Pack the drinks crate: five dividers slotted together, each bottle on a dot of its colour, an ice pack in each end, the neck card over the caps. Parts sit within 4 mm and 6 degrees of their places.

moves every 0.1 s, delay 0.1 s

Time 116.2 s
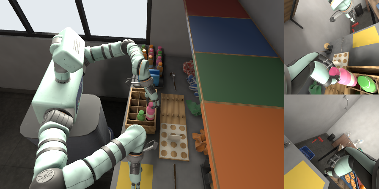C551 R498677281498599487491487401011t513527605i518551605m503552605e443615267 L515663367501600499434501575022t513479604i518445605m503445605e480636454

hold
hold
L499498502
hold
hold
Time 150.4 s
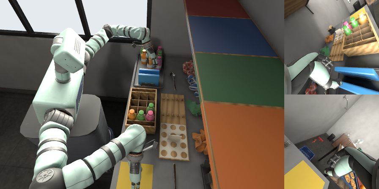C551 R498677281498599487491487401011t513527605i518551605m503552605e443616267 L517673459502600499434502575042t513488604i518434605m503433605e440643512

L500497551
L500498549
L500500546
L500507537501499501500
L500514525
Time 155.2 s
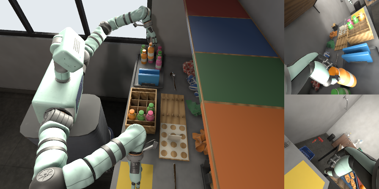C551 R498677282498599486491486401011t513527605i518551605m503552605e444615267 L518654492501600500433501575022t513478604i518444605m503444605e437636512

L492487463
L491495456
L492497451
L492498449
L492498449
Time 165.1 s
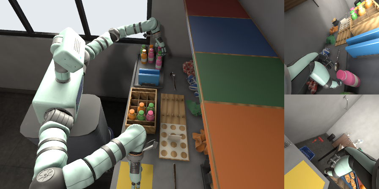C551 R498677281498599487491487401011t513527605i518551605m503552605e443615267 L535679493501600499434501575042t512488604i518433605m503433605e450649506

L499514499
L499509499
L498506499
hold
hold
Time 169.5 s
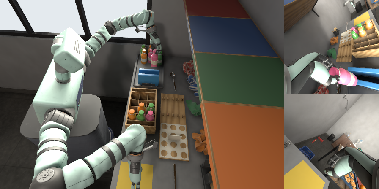C551 R498677281498599487491486401011t513527605i518551605m503552605e443616267 L520650457501600500434501575021t513478604i518445605m503444605e447634506

L480498455
L481498455
L480499454
L479499454499500500500
L479499453
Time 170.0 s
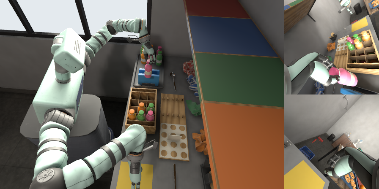C551 R498677281498599487491486401011t513527605i518551605m503552605e443616267 L511650434501600500434501575021t513478604i518445605m503444605e451632503

L479499454
L479497454
L479497455
L480498456
L480499456
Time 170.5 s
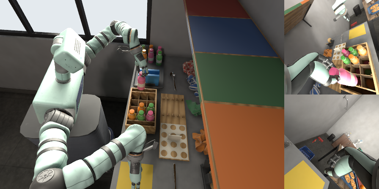C551 R498677281498599487491486401011t513527605i518551605m503552605e443616267 L500650408501600500434501575021t513478604i518445605m503444605e460627493

L479499455
L480500458
L482501463
L486507473
L491514485
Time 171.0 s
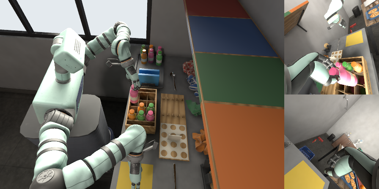C551 R498677281498599487491487401011t513527605i518551605m503552605e443616267 L491651384501600500434501575021t513478604i518445605m503444605e469621476

L495519494
L497520499
L498517501
L499511501
L499505501
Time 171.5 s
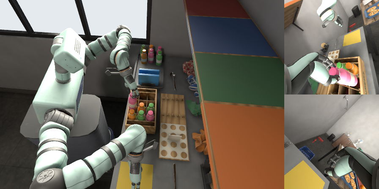C551 R498677281498599487491487401011t513527605i518551605m503552605e443616267 L489662381501600499434501575021t513478604i518445605m503444605e472626473

L499501501
hold
hold
hold
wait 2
L498498502
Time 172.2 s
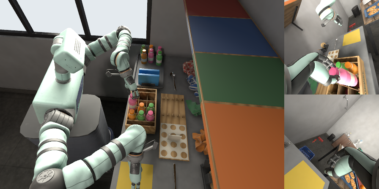C551 R498677281498599487491487401011t513527605i518551605m503552605e443616267 L489663381501600499434501575021t513478604i518445605m503444605e472626473

hold
L499498502
hold
hold
hold
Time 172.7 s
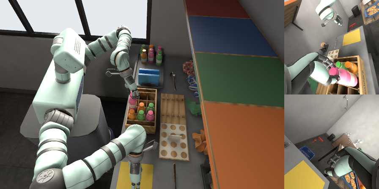C551 R498677281498599487491487401011t513527605i518551605m503552605e443616267 L489663382501600499434501575021t513478604i518445605m503444605e472626474

L498500500500500499500
L497502500501500498500m501508497
L497503501
L498505500501500499500
L499507500
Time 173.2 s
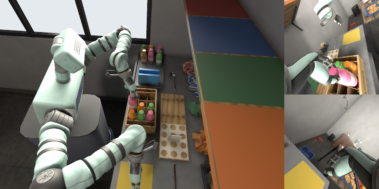C551 R498677281498599487491487401011t513527605i518551605m503552605e443616267 L489666381503600501434501575021t513478604i518445605m504444605e473627473

L499509501
L498510501
L499511501500500499500
L499513501
L499515501
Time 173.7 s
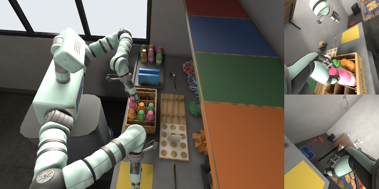C551 R498677281498599487491487401011t513527605i518551605m503552605e443616267 L489672381504600501434502575021t513478604i518445605m504444605e474630473

L499516502
L499516502
L498515501
L498512500
L498508500
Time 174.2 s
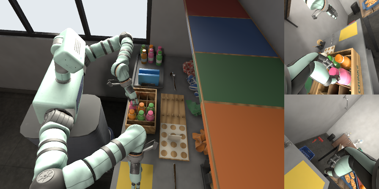C551 R498677281498599487491487401011t513527605i518551605m503552605e443616267 L489681382504600501434502575021t513478604i518446605m504444605e475636473

L498505501
L499502501
hold
Lt503482494i499510497
hold
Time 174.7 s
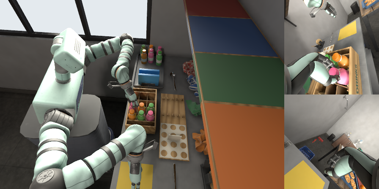C551 R498677281498599487491487401011t513527605i518551605m503552605e443616267 L489684382504600501434502575021t513478604i518446605m504444605e476638473

hold
L499499501t500491498i499505499m500504499
Lt499500500i500501500m500500501
Lt499501500i500499500m500499500
Lt499502500i500499500m500498500
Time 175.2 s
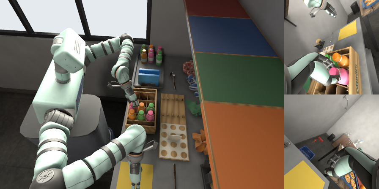C551 R498677281498599487491487401011t513527605i518551605m503552605e443616267 L489684382504600501434502575023t514479604i518444605m504443606e476638473

Li500498499m500498499
Lt499502500i500497500m500497500
Lt499508500i500491500m500492500
hold
Li499493500
hold
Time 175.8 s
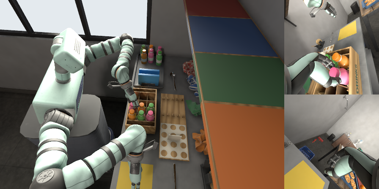C551 R498677281498599487491487401011t513527605i518551605m503552605e443616267 L489684382504600501434502575037t513486605i519437605m504436606e476638473

hold
hold
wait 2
L498494501
L498489501
L499482501
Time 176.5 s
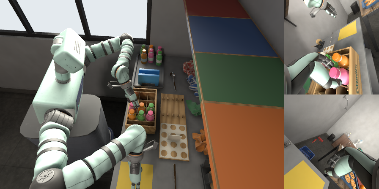C551 R498677281498599487491487401011t513527605i518551605m503552605e443616267 L489683382504600501434502575042t512488604i518434605m504433606e476638473

L499476502
L503477511500498500500
L507481522500497500500
L512488534500497500500
L516494544500496501500
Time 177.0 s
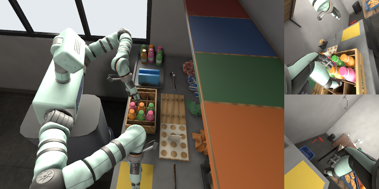C551 R498677281498599487491487401011t513527605i518551605m503552605e443616267 L491673386504600501432502573042t512488604i518434605m504433606e472631478

L517497547499494501500
L518499547500494500500
L518499547500495500500
L518499548500494500500
L518499548501494500500
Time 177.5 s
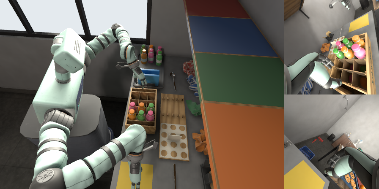C551 R498677281498599487491487401011t513527605i518551605m503552605e443616267 L500672412503600500425502567042t512488604i518434605m504433606e458634497

L518499547501494500500
L517499548500494500500
L517498549500495500500
L517497549500495500500
L516497550500494500500
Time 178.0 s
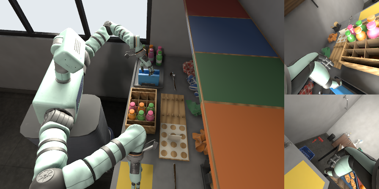C551 R498677281498599487491487401011t513527605i518551605m503552605e443616267 L511672439502600500419502558042t512488604i518434605m504433606e444636509

L516498549500494500500
L517499547501494500500
L518498547501494500500
L518496547500494500500
L518497547500494500500
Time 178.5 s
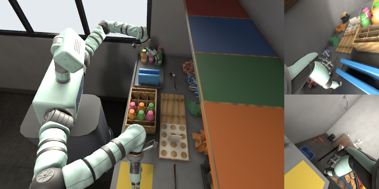C551 R498677281498599487491487401011t513527605i518551605m503552605e443616267 L521671469502600500412502548042t512488604i518434605m504433606e436637513

L517498547501495500500
L517498547501495500500e508502497
L518499546500494500500
L518499545500494500500
L517502542501495500500
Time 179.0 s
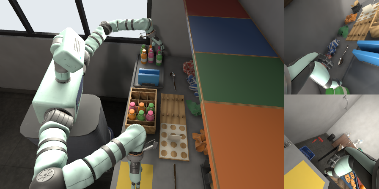C551 R498677282499599487491487401011t513527605i518551605m503552605e443615267 L530671493501600499408501539042t512488604i518434605m504433606e438638512

L513508532501496499500
L508514521501497499500
L503518510501498500500
L501519501
L500517499
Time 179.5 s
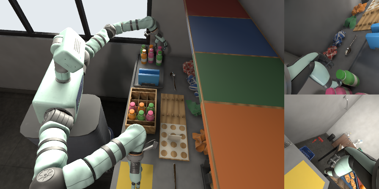C551 R498677282499599487491486401011t513527605i518551605m503552605e443615267 L537679509500600499406501533042t512488604i518434605m504433606e444644510

L499514500
L499509500
L499505499
hold
L499499499
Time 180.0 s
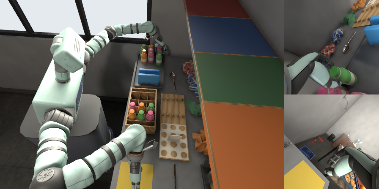C551 R498677282498599487491486401011t513527605i518551605m503552605e443615267 L537685509501600499406501533042t512488604i518434605m504433606e444646511

hold
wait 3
L499498498
hold
hold
hold
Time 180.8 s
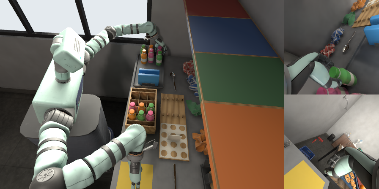C551 R498677282498599487491486401011t513527605i518551605m503552605e443615267 L537685509501600500406501533042t512488604i518434605m504433606e444646511

Lt500494500i500505500m500506500
hold
Li500505500
Lt500495500i500505500m500506500
Lt500496500i500505500m500506500
Lt500496500m500506500
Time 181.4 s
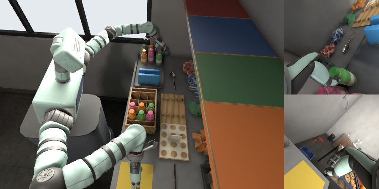C551 R498677282498599487491486401011t513527605i518551605m503552605e443615267 L537685509501600500406501533029t513482605i518440605m504441606e444646511

Lt500496500i500505500m500506499
Lt500501500i500505500m500501499
Lt500499500i500501500m500502499
Lt501491498i500503499m500503499
Lt502483496i500506498m500505499
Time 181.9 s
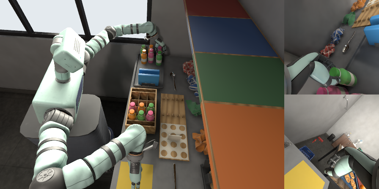C551 R498677282498599487491486401011t513527605i518551605m503552605e443615267 L537685509501600500406501533024t513481605i518444605m504444605e444646510

Li500507498
Li500508498m500507498
L498496499t501487497
L498494499i499509498
L499487500
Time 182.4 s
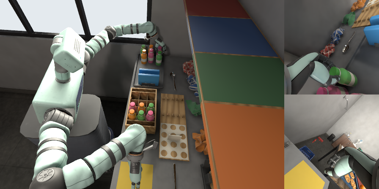C551 R498677282498599487491486401011t513527605i518551605m503552605e443615267 L537685509501600500406501533022t513479604i518444605m503445606e444646511

L500478500
L499469499
L499462499t500484495i500509497
L498458499t501482495i500510497e508484492
L497457499t501480494i499511496m500508497
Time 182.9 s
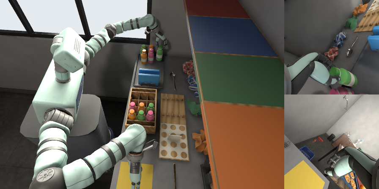C551 R498677282498599487491486401011t513527605i518551605m503552605e443615267 L537670509501600499406501533022t513479605i518445605m503445606e445642509

L496458497
L496461494
L494469485500502500500
L488480473500504500500
L483489463500505500500
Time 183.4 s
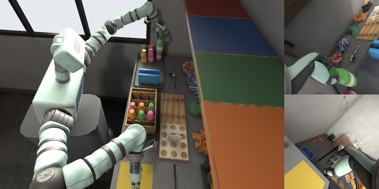C551 R498677282498599487491486401011t513527605i518551605m503552605e443615267 L535651504501600499406501535021t513479604i517445605m503445606e447633506

L480495457500505500500
L479498454500506500500
L479499453499506500500e491496504
L480499452499506500500
L480500453499507501500
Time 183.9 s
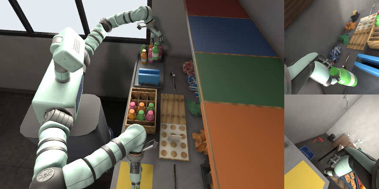C551 R498676282499599487491486401011t513527605i518551605m503552605e444615267 L525650480502600500410501544021t513479604i517445605m503445606e439631510

L480500454499507501500
L479499453499506500500
L479499453499506500500
L479497453499507501500t500481494
L479496453499507501500
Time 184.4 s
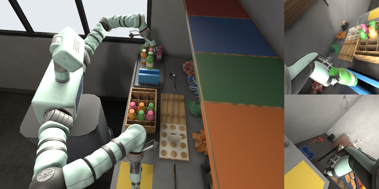C551 R498677281498599487491486401011t513527605i518551605m503552605e444615267 L515650454501600500416501555021t513479604i517445605m503445606e440630509

L478498453499506500500
L478499453499506500500e515494488
L479499453499506500500
L480499453500506500500
L480498453500506500500
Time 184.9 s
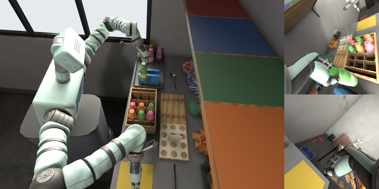C551 R498677281498599487491487401011t513527605i518551605m503552605e444616267 L504650427501600500423501564021t512479604i517445605m503445606e447627504

L479499454499507500500
L479498454499507500500
L481499457499506501500
L483500461499505500500
L486506470499504500500
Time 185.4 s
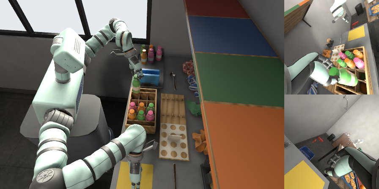C551 R498677281498599487491487401011t513527605i518551605m503552605e443616267 L494651402500600500431501573021t512479604i517445605m503445606e460622491

L490513482
L494519493500501500500
L498521499
L499518501
L499511501
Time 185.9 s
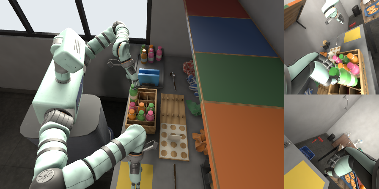C551 R498677281498599487491487401011t513527605i518551605m503552605e443616267 L491660395501600500433501575021t512479604i517445605m503445606e465625485

L499505501
L499501501
hold
hold
hold
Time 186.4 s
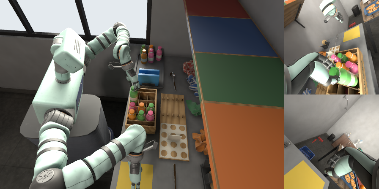C551 R498677281498599487491487401011t513527605i518551605m503552605e443616267 L491663395501600500434501575021t512479604i517445605m503445606e466627486

hold
L499498502
hold
hold
hold
L498499500
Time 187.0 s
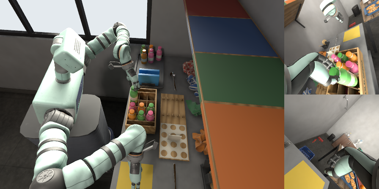C551 R498677281498599487491487401011t513527605i518551605m503552605e443616267 L491663395501600500434501575021t512479604i517445605m503445606e465627486

L498500500
L498502501500501499500
L498503501
L498504501500500499500
L498506501
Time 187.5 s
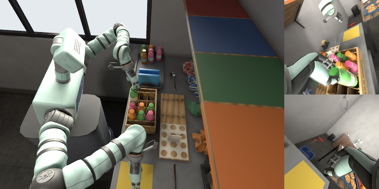C551 R498677281498599487491487401011t513527605i518551605m503552605e443616267 L490664395501600500434501575021t512479604i517445605m503445606e466628486

L498509501
L498510501
L499512500
L499514500
L499515501
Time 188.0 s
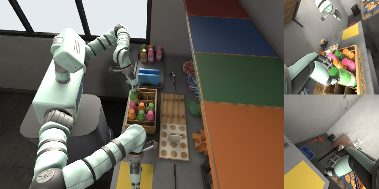C551 R498677281498599487491487401011t513527605i518551605m503552605e443616267 L490672395502600500434501575021t512479604i517445605m503445606e467632487

L499516501
L499516501
L499516501
L499513501
L499509500
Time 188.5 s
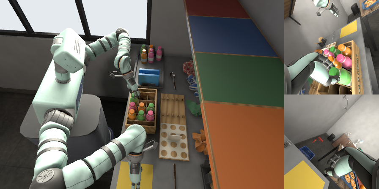C551 R498677281498599487491487401011t513527605i518551605m503552605e443616267 L490681395502600500434501575021t512479604i517445605m503445606e468637487

L499506500
L499503500
hold
hold
Lt500486496i500508498m501506498
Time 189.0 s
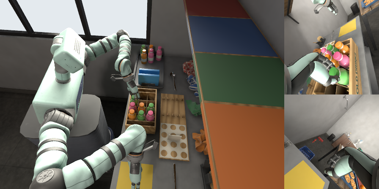C551 R498677281498599487491487401011t513527605i518551605m503552605e443616267 L490684395502600500434501575021t512479604i517445605m503445606e469640487

Lt500495499i500503499m500502499
Lt500501500i500499500m500499500
Lt500501500i500498500m500499500
Lt500502500i500498500m500498500
Lt500502500i500498500m500498500
Lt500505500i500495500m500493500
Lt501508500i500491500m500490499
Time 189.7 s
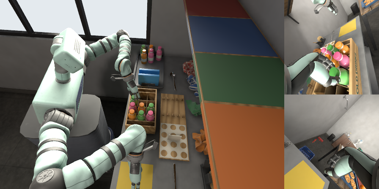C551 R498677281498599487491487401011t513527605i518551605m503552605e443616267 L490684395502600500434501575027t512482604i517442605m503443606e468640487

Lt501506500i500493500
Lm501495499
hold
Li500499500
hold
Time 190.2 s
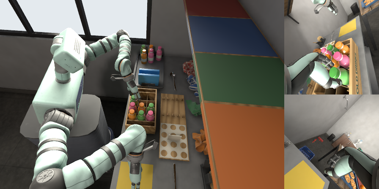C551 R498677281498599487491487401011t513527605i518551605m503552605e443616267 L490684395502600500434501575042t513488604i517434605m504433605e468640487

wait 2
L498494501
L498489501
L498482501
L498476502
L501476511500498500500
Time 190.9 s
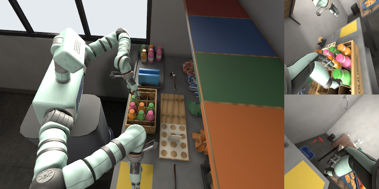C551 R498677281498599487491487401011t513527605i518551605m503552605e443616267 L490679395502600500434502575043t513488604i518433605m504433605e468637487

L505481522500496500500
L509490534500495500500
L511496543500493500500
L512498548500492500500
L512499550500492500500
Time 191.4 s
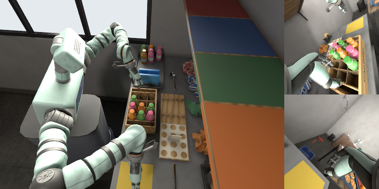C551 R498677281498599487491487401011t513527605i518551605m503552605e443616267 L495672412502600499427502568043t513488604i518433605m504433605e458633498

L511499550500492500500
L512498550501492500500
L512498550501492500500
L512499550500491500500
L512499551500491500500
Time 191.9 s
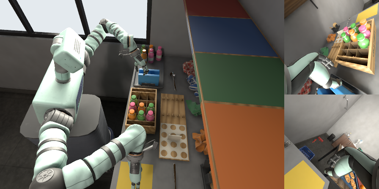C551 R498677281498599487491487401011t513527605i518551605m503552605e443616267 L501672440502600499417502556043t513488604i518433605m504433605e438634511

L512499551501492500500
L513499550501492500500
L513498549501492500500
L512498550501492500500
L512498551500491500500
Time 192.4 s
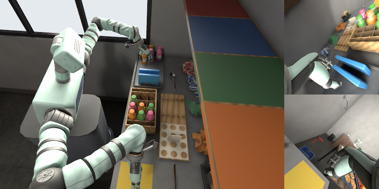C551 R498677281498599487491487401011t513527605i518551605m503552605e443616267 L509672468501600500410502543043t513488604i518433605m504433605e425633516

L513498551500491500500
L513499551501492500500
L513499550501492500500
L512498547501492500500e506500499
L511499546501492500500
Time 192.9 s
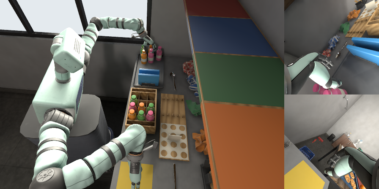C551 R498677282498599487491487401011t513527605i518551605m503552605e443616267 L516672497501600499404501528043t513488604i518433605m504433605e421633517

L511500544501492499500
L509507534501494499500
L506512522500496500500
L503517511
L500519504501499499500
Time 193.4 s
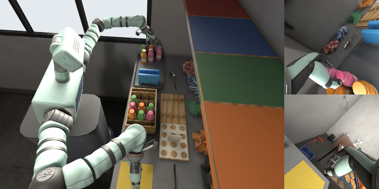C551 R498677282498599487491486401011t513527605i518551605m503552605e444615267 L521677516501600499402501517043t513488604i517433605m504433605e425635516

L498517500
L498513499
L499509499
L499505499
L499502499
